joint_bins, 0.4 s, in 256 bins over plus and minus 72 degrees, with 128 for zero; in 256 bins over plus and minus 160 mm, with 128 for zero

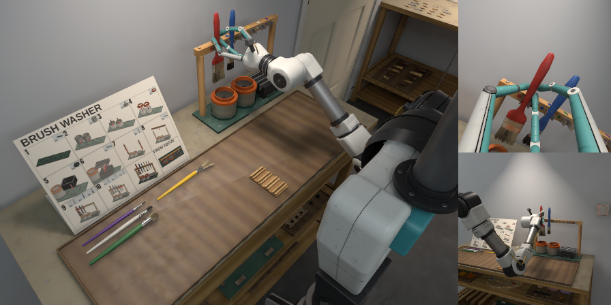R joints 15 28 9 111 -154 35 -86, 732 -331 314, 100 -1 1, -1 -100 1, 15, tips 0 -18 199, 9 7 198, -9 7 198. Torso joints 382. Base. Camera -30 386 851, 49 -50 -72, -70 -71 2

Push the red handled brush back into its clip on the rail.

127 128 129 130 128 129 129 0 128 128 128 128 127 128 127 127 128 128 128 128 128
